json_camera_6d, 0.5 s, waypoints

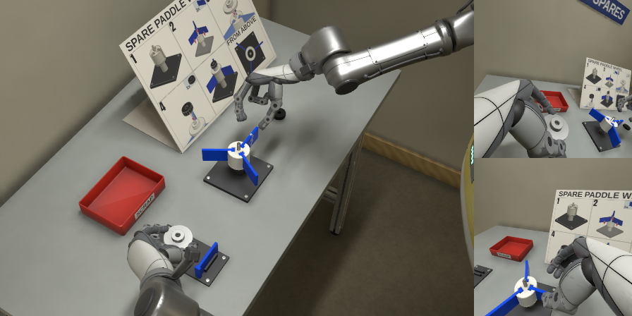R 35 -87 1388, -29 90 33, -86 -40 33, 34, tips 15 26 134, 25 76 135, 7 76 135, -11 44 71. L -111 146 1137, 41 -13 90, 86 40 -33, 31, tips 13 -17 134, 17 -80 135, 7 -49 67, -12 -46 60. Camera 1151, 0 -63 -77
{"right": {"position": [0.035, -0.087, 1.388], "rotation": [-0.426, 0.189, -0.885, -0.857, -0.398, 0.327], "gripper": 0.034, "thumb": [0.015, 0.026, 0.134], "index": [0.025, 0.076, 0.135], "middle": [0.007, 0.076, 0.135], "ring": [-0.011, 0.044, 0.071]}, "left": {"position": [-0.111, 0.146, 1.137], "rotation": [0.316, -0.908, -0.276, 0.855, 0.399, -0.331], "gripper": 0.031, "thumb": [0.013, -0.017, 0.134], "index": [0.017, -0.080, 0.135], "middle": [0.007, -0.049, 0.067], "ring": [-0.012, -0.046, 0.060]}}

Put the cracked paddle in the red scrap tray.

{"right": {"position": [0.029, -0.066, 1.393], "rotation": [-0.409, 0.137, -0.902, -0.857, -0.397, 0.328], "gripper": 0.034, "thumb": [0.015, 0.026, 0.134], "index": [0.025, 0.076, 0.135], "middle": [0.007, 0.075, 0.135], "ring": [-0.011, 0.044, 0.071]}, "left": {"position": [-0.134, 0.187, 1.099], "rotation": [0.315, -0.908, -0.278, 0.853, 0.399, -0.336], "gripper": 0.016, "thumb": [0.014, -0.035, 0.131], "index": [0.019, -0.063, 0.131], "middle": [0.007, -0.049, 0.068], "ring": [-0.011, -0.046, 0.060]}}
